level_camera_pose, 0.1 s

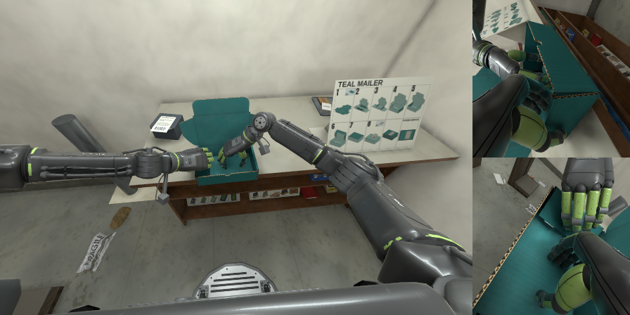R -11 513 409, -1 100 0, -99 -1 -11, 51, tips 15 15 123, 21 80 125, 4 83 125, -13 83 122, -28 85 109. L -138 486 393, -6 76 65, -99 3 -12, 37, tips 16 -21 125, 21 -73 126, 4 -73 125, -13 -73 122, -27 -75 109. Base. Head -4 49. Camera 1350, 0 75 66, 100 0 0
R497628352499600500401499489051t500500500i500500500m500500500r500500500l500500500 L465621348494576565401503488037t500500500i500500500m500500500r500500500l500500500 B500500500 E500500

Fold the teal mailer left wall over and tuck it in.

R498631352500600500401500489055t500497500i500502500 L465622349495576565401503488025t500496500i500508501m499509502r500510500l500515499
